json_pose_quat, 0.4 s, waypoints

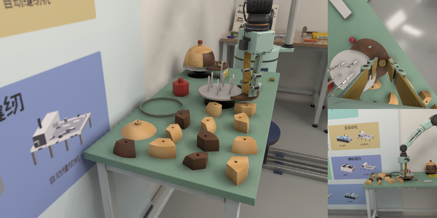R 840 -183 98, 0 0 -100, 90 44 0, 37. Base. Camera 1923 -397 512, -90 -12 -43, -12 99 -2
{"arm": {"position": [0.840, -0.183, 0.098], "rotation": [0.001, 0.528, 0.849, -0.001], "gripper": 0.037}, "base": [0.000, 0.000, 0.000]}

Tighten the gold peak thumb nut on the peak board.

{"arm": {"rotation": [0.001, 0.248, 0.969, -0.001]}}
